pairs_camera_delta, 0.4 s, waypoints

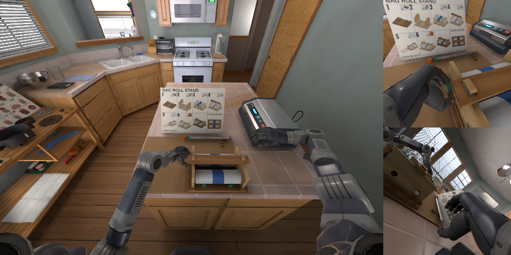R 347 81 687, -57 38 73, -79 -51 -35, 52, tips 15 13 124, 21 80 125, 4 80 125, -13 81 122, -27 83 110. L -15 167 648, 59 61 53, -1 66 -75, 41, tips 15 -20 124, 20 -76 125, 3 -75 125, -12 -75 121, -28 -77 109. Base. Head 0 41. Camera 1533, 0 -75 -66

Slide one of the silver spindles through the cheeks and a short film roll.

R: position x=+0 y=+0 z=+0 grip=-1 thumb thumb_x=+0 thumb_y=+1 thumb_z=+0 index index_x=+0 index_y=+0 index_z=+0 middle middle_x=+0 middle_y=+0 middle_z=+0 ring ring_x=+0 ring_y=+0 ring_z=+0 little little_x=+0 little_y=+0 little_z=+0 | L: position x=-3 y=-3 z=-1 rotation rx=+0.1 ry=+0.1 rz=+0.0 grip=+3 thumb thumb_x=+0 thumb_y=+1 thumb_z=+0 index index_x=+1 index_y=-4 index_z=+0 middle middle_x=+0 middle_y=-1 middle_z=+0 ring ring_x=+0 ring_y=-1 ring_z=+0 little little_x=+0 little_y=-1 little_z=+0 | base forward=+0 left=+0 turn_left=+0.0 | head pan=+0.0 tilt=-0.1
